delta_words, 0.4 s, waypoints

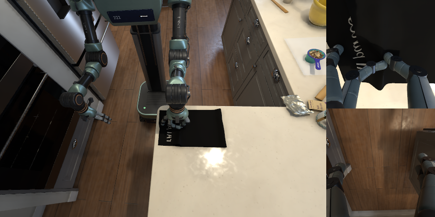R -458 757 345, 0 100 0, 100 0 -6, 126, tips 0 -75 146, 12 74 147, -12 74 147. L 14 653 256, 2 99 -11, 100 -3 -5, 32, tips 0 14 146, 12 -74 146, -12 5 137. Camera 1586, -8 88 47, 100 9 0

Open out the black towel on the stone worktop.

R right 0 L right 5 up 9 tipaway 0 close 1t500500500i500502500m500500500
